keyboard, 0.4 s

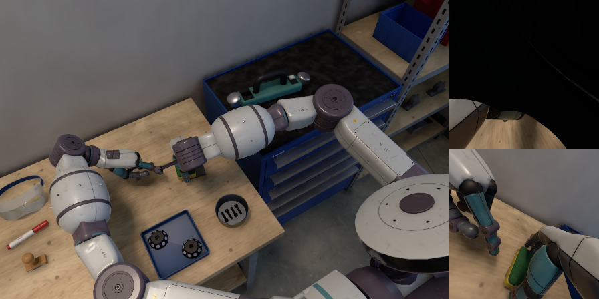R -184 999 639, -1 100 0, -30 -1 95, 101, tips 24 0 153, 30 130 153, 5 113 154. L -333 978 582, 20 98 6, -93 21 -31, 0, tips 44 -96 117, 40 -136 149, 7 -50 80. Camera 1032, -3 82 57, 100 3 0

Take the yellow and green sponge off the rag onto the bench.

R> r2 x5 index 0 -8 1
